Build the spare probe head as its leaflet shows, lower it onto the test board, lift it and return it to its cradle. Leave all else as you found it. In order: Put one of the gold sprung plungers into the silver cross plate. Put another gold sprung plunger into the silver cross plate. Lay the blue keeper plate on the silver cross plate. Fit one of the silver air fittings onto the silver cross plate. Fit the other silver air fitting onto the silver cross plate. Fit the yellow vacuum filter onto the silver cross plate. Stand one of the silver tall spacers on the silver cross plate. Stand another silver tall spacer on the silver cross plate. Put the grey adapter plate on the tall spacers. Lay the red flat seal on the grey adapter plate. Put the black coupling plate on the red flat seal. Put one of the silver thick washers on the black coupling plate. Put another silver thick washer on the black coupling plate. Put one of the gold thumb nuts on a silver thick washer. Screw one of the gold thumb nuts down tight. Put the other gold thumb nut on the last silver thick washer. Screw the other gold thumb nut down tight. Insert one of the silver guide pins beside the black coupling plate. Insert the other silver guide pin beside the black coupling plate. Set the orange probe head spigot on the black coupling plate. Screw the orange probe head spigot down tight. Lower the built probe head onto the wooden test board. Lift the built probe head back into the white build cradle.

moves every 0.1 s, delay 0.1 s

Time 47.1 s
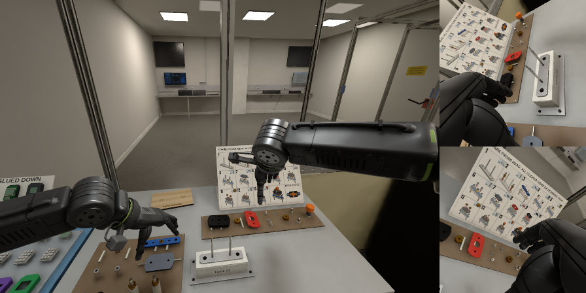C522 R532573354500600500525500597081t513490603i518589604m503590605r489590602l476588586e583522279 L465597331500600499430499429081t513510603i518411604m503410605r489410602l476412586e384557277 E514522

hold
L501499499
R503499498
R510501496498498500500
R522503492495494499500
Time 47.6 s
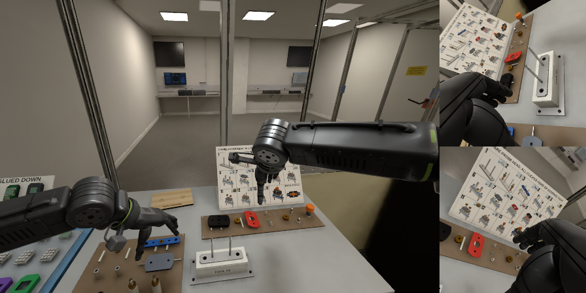C522 R533573354500600500525500597081t513490603i518589604m503590605r489590602l476588586e583522279 L465597331500600499430499429081t513510603i518411604m503410605r489410602l476412586e384557277 E514522

R537507486492489499500e531507489
R552511479489484498500e543509481
R565515472487480499500e553513472
R573519463487475501500e561519463
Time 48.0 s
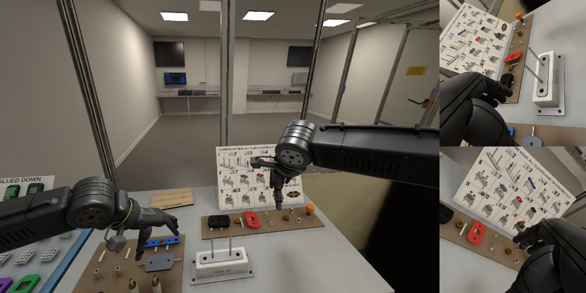C522 R545576350502600491513509599081t513490603i518589604m503590605r489590602l476588586e592524276 L466597331500600499430499429081t513510603i518411604m503410605r489410602l476412586e384557277 E514522

R577523454488471503500e565526454
R577526446490467506500e566532444
R573528439494464509500e563538435
R565529434499463511500e556541427
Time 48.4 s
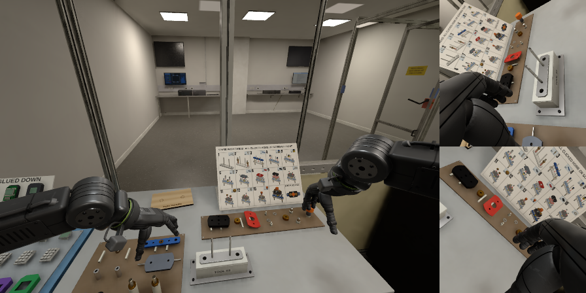C522 R571584333503598479475521595081t513490603i518589604m503590605r489590602l476588586e617534257 L465597331500600499430500429081t513510603i518411604m503410605r489410602l476412586e384557277 E514522

R556529432504464513500e547545423
R545528433510466514500e536546421
R534525437514469513500e526548422
R524522443517473512500e516545426
